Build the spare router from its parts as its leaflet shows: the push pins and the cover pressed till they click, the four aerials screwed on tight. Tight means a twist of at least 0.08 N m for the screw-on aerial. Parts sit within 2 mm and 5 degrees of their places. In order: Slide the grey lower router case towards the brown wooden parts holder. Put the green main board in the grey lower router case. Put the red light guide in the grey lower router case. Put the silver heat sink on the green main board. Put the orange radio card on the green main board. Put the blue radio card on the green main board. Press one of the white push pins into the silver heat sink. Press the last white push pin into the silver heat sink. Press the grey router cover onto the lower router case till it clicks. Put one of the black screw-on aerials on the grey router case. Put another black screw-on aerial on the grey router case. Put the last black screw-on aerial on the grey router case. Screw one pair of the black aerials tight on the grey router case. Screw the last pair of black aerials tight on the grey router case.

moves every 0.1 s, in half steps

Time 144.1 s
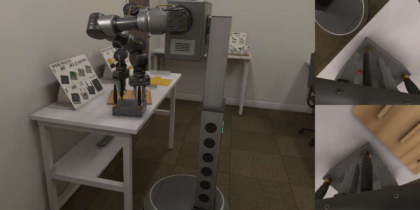C520 R449622650500600500544500590033e462510693 L479621611500600500407500463030e431523588

R500498500500484500500
hold
hold
hold
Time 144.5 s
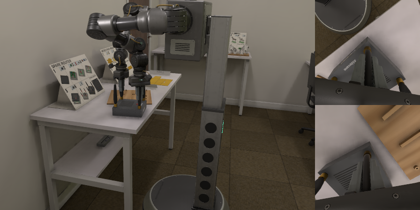C520 R449622650500600500538500593011e462509693 L479621611500600500410500457011e432523588

R500500500500524500500 L500500500500524500500
R500500500500566500500 L500500500500566500500e498494501
R500500500500600500500 L500500500500600500500
R501500502500614500500 L500500500500614500500
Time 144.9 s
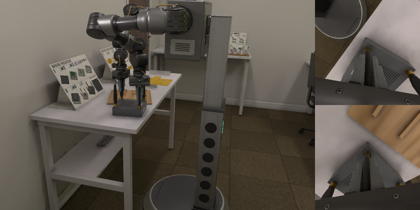C520 R449622650500600500568500573010e462512695 L479621611500600500400500491011e432522588

R501500502500618500500 L501500502500618500500
R501500502500616500500 L501500502500616500500e500494504
R500500500500618500500 L500500500500618500500
R500500500500616500500 L500500500500616500500
